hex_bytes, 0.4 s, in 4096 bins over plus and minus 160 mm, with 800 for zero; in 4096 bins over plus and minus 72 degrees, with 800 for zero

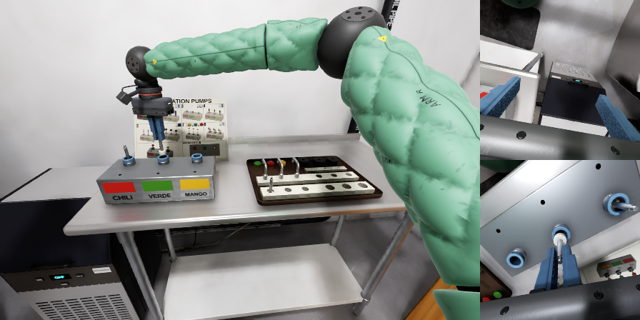R -262 215 578, 0 100 0, -98 0 21, 8. L -550 143 277, 0 100 0, -99 0 -10, 110. Base. Head -6 27. Camera 1343, 0 46 89, 100 -1 0

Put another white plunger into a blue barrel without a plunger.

80281881C800800800FED8027FC7FE800800800000800800800800800
